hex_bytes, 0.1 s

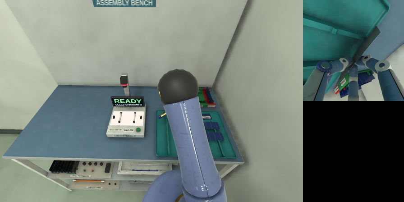R 144 686 576, 18 81 56, 2 -57 82, 7, tips 0 -11 147, 11 6 147, -10 6 147. Base. Head 0 46. Camera 737, 0 72 70, 100 0 0

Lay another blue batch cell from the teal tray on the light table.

7FE80F80A800800800FFF8008138017F28008018127F6801800800800800800
